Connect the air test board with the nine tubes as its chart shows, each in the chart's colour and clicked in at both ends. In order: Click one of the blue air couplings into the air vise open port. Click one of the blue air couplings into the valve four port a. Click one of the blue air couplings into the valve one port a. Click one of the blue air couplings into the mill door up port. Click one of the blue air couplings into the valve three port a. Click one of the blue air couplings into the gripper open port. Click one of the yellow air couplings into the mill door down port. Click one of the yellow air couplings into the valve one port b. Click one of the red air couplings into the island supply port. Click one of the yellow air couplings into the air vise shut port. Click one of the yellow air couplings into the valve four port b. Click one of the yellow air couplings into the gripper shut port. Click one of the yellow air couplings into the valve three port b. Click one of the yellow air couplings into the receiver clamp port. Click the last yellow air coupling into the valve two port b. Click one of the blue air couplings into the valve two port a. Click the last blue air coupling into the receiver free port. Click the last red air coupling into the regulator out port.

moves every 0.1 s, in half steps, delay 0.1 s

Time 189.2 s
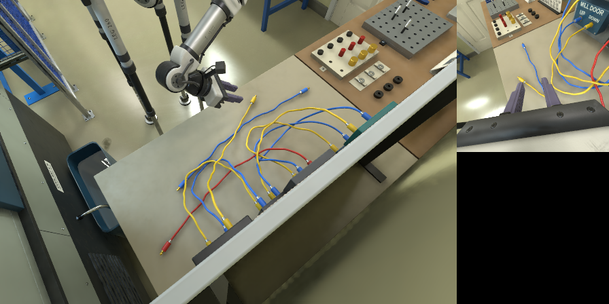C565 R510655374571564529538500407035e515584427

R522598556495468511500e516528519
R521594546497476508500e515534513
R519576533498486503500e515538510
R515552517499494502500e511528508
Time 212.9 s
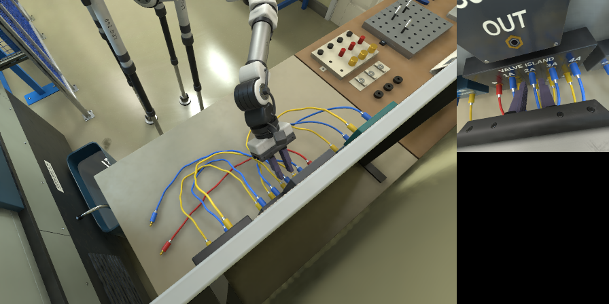C565 R538652307542570443419500442023e522602430

R397498528502516501500
R384508499502518501500
R380510480502516501500e491496464
R378510469500516500500e484496445
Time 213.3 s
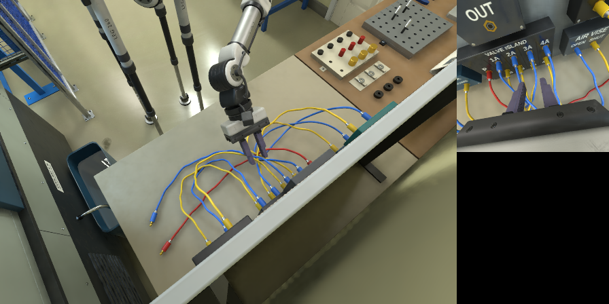C565 R519650314535571439413500450029e523599436

R379510464500516500500e482500439
R378512469500516500500e481502440
R379510471500516500500e477504438
R380508473500516500500e472504435
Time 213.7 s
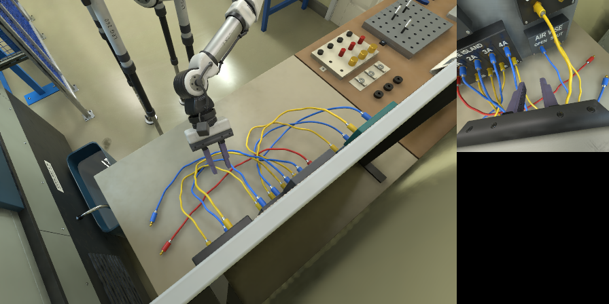C565 R494652308528571435408500460029e520598425

R380508470499516502500e468506431
R380508470499516502500e463506430
R381508468502516501500
R381510471500516500500
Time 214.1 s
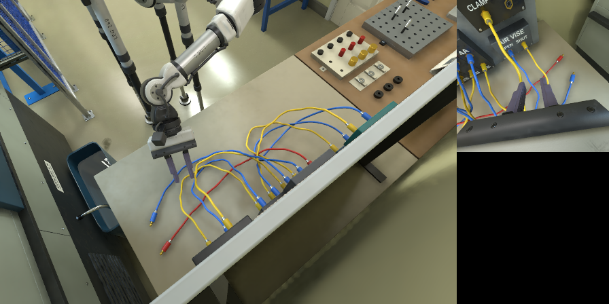C565 R469654302521570432404500471029e513599411

R386518472500516500500
R405546475500516500500
R430574478500518500500e470544455
R463598484500516500500e485556473
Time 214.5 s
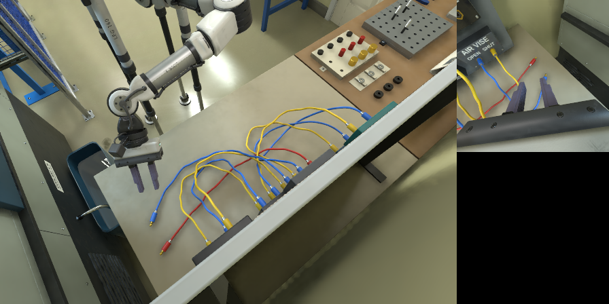C565 R446659296513571431402500482029e504603397

R485604487499512502500e495558487
R500588486499506502500
R503560485
R502526490
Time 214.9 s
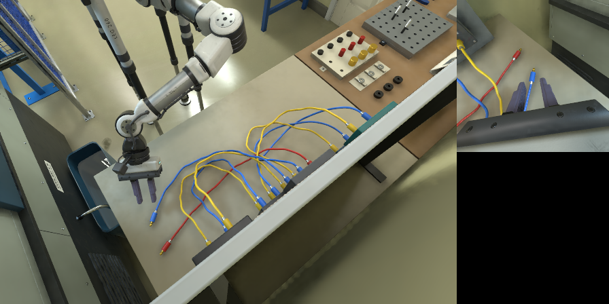C565 R441678293507571430401500490029e502614393

hold
hold
R502502501
hold
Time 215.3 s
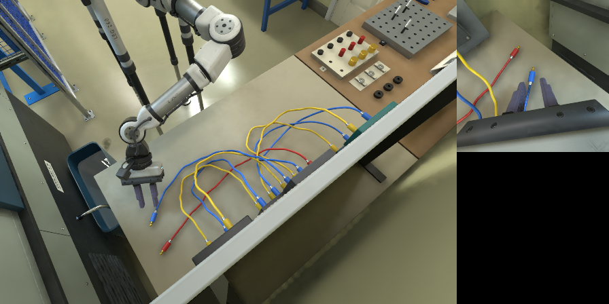C565 R442682291507570429400500490029e501617392

R503504492500504500500
R505508479500508500500
R507518473500510500500
R505526472500510500500
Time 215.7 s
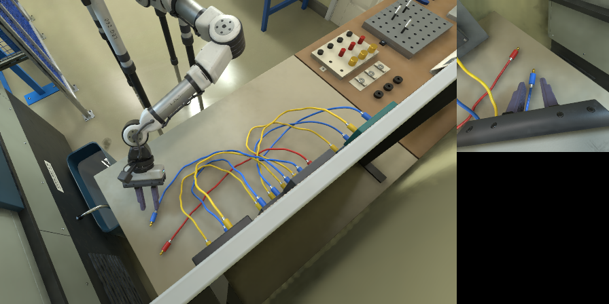C565 R442683289505571429400500494029e501617392

R504528476500508500500
R504526481
R501522488500502500500
hold
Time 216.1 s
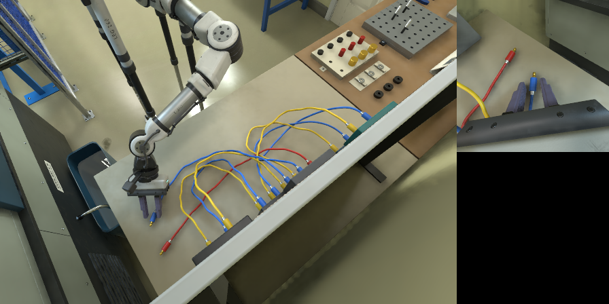C565 R443689284501571429400500498029e500621391

hold
hold
R500500500500500500471
hold
hold
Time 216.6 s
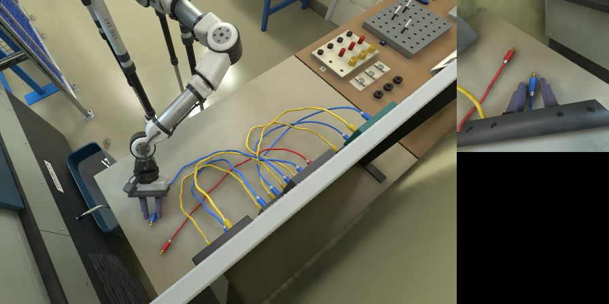C565 R443690284501571429400500498029e499622391

hold
hold
hold
hold
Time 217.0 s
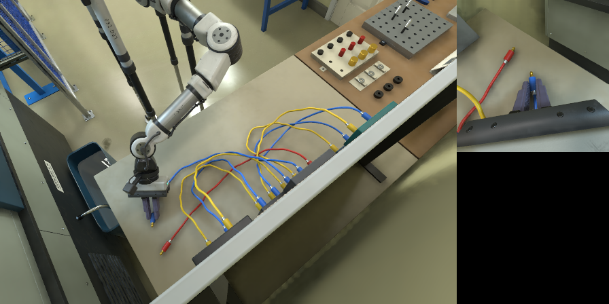C565 R443690284501571429400500498013e499622391

hold
R507482497500494500500
R515460496500490500500e500470497
R527432492500484500500
R536414491500478500500
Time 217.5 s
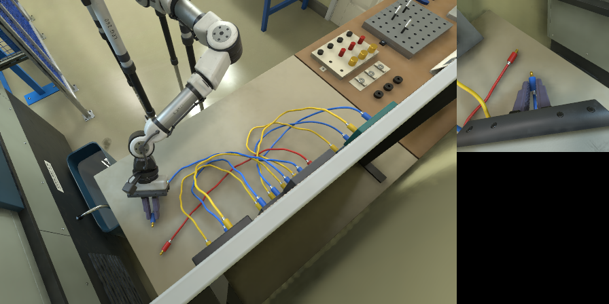C565 R444686283504571429400500495013e499619390

R544404489500474500500
R548404490500472500500
R554406486500472500500
R557410484500472500500e493448503
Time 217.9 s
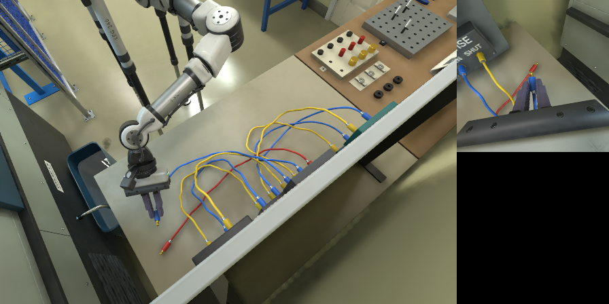C565 R453668282515571431402500478013e500609391

R566416482501472498500
R571420481501472498500
R577424480500472500500
R578426479500470500500
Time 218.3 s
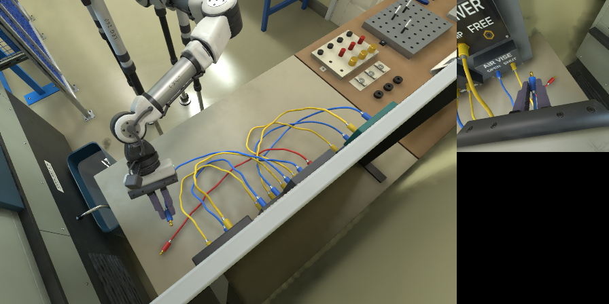C565 R466650278529571436409500459013e498600391

R574450471500472500500
R565478460500476500500
R549500458500486500500
R532504464498494499500
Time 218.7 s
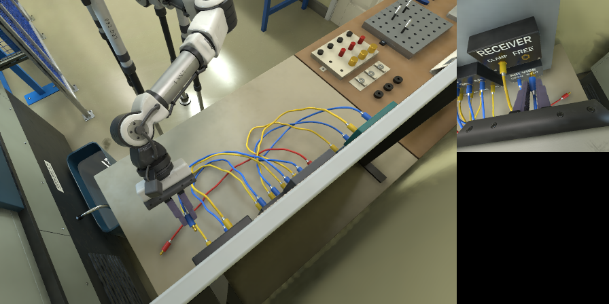C565 R481639272540571442418500443013e494597389

R517504480
R505502493
hold
hold
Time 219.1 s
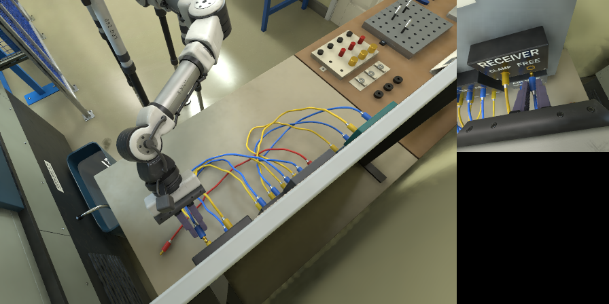C565 R485640267542571443420500441013e491599386

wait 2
R501500498
R505500493
R507502490
R505502489
